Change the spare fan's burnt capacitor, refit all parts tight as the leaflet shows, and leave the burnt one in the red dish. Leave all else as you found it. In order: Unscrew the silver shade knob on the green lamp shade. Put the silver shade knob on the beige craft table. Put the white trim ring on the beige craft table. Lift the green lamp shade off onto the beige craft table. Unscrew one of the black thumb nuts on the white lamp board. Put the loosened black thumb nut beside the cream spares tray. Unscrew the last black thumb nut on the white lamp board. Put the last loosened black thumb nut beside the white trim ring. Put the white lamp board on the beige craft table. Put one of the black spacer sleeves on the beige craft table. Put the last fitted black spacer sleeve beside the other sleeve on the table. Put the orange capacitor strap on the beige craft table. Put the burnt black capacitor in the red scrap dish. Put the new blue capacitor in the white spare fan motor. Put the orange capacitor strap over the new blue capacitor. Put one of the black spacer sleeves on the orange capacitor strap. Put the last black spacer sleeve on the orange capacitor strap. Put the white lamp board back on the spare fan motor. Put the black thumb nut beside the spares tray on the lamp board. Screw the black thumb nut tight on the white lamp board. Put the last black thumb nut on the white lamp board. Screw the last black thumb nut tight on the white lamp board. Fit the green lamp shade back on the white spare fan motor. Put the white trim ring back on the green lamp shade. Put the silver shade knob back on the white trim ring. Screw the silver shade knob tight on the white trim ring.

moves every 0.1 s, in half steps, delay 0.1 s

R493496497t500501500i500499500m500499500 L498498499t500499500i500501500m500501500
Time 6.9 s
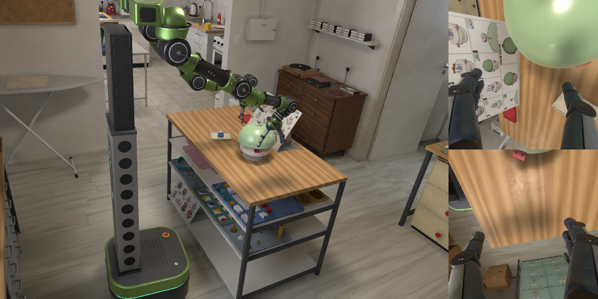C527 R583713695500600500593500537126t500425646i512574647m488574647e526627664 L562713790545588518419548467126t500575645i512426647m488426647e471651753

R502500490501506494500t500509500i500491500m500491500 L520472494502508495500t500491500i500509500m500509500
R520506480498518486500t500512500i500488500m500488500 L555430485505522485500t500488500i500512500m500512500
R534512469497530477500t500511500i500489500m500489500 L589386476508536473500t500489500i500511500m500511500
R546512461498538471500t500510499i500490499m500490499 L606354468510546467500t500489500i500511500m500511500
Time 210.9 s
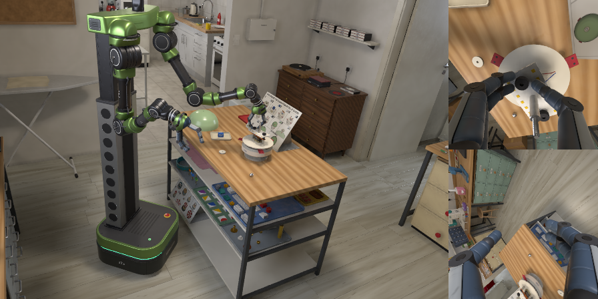C527 R480687623555578471425562522072t500455645i512544647m488544647e383702692 L567722766493600499600507502026t500522645i512479646m488479646e471687783

hold
hold
Lt500497500i500503500m500504500
L498500501500498500500t500496500i500504500m500505500
L498500501500496500500i500504500
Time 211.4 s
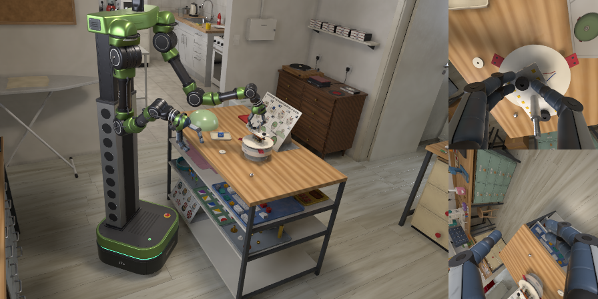C527 R480687623555578471425562522072t500455645i512544647m488544647e383702692 L567722767493600500600507501023t500521645i512480646m488480646e471687783

Lt500496500i500504500m500504500
L498498499500496500500t500496499i500503499m500504499
L498498501500488500500t500489495i500508497m500510496
L498498501500446500500t500488495i500508497m500510496
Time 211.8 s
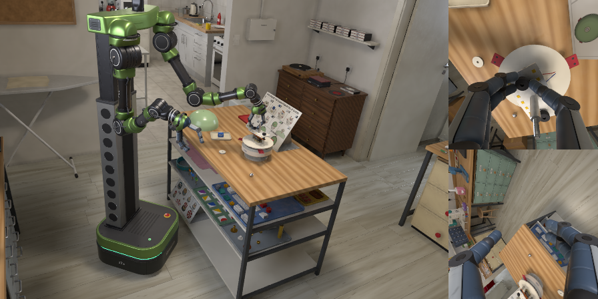C527 R480687623555578471425562522072t500455645i512544647m488544647e383702692 L567722766493600499600507503017t500518645i512484646m488483647e471687783

L497498503501400502500m500510496
L497496503500364500500t500488495i500507498m500512496
L496496501502346499500t500485494i500509497m500513495
L498496501502340499500t500483492i500510496m500515494
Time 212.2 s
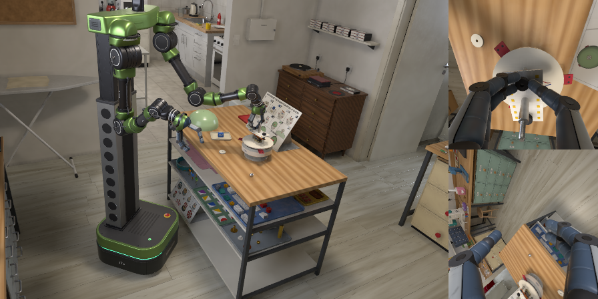C527 R480687623555578471425562522072t500455645i512544647m488544647e383702692 L567722767493600495585509552013t500516644i512487645m488484646e473686781

L498496501504346499500t500481491i500511495m500516493
L498496501504386499500t500480490i500512494m500518492
L500496500504432499500
hold
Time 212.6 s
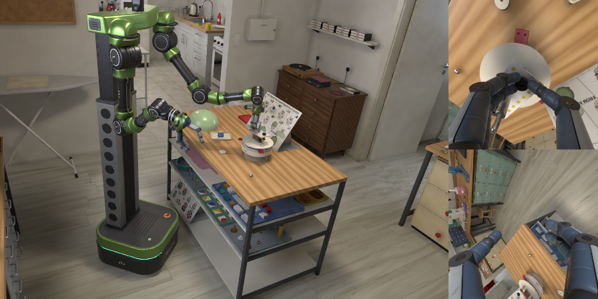C527 R480687623555578471425562522072t500455645i512544647m488544647e383702692 L566722767498600492527508596012t500515643i512487645m488484646e480680777

Lt500480490i500513494m500519492
hold
Lt500479489i500514494m500520491
Lt500484493i500511496m500515494
L502494501500502500500t500494498i500504499m500505498
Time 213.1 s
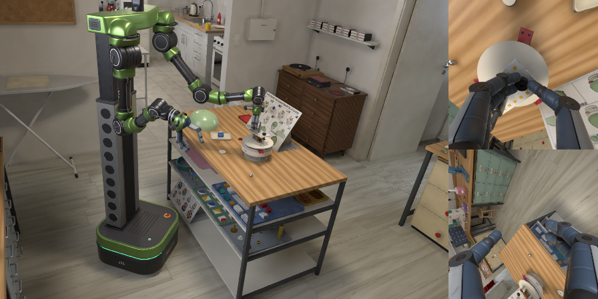C527 R480687623555578471425562522072t500455645i512544647m488544647e383702692 L566722767498600493519507598012t500515643i512487644m488484646e481679776

L502494501500510500500t500501500i500499500m500499500
L502496499500542500500t500502500i500498500m500498500
L502496499499576498500t500502500i500498500m500498500
L502496499499604498500
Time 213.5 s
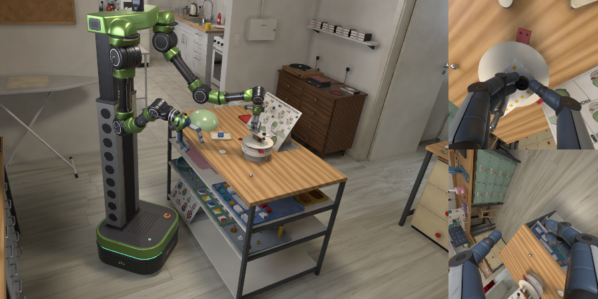C527 R480687623555578471425562522072t500455645i512544647m488544647e383702692 L567722767497600493529507595017t500518644i512485645m488482646e481679776

L500498500499616498500
L500498500499622498500t500500499i500500499
L500498500499622498500
L500498500499624498500
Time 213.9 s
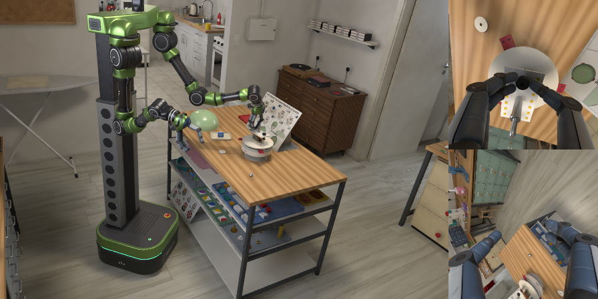C527 R480687623555578471425562522072t500455645i512544647m488544647e383702692 L567722766493600495580508560019t500519643i512484645m488481646e475684779

L500498500499616498500
L501498502499586496500
hold
hold
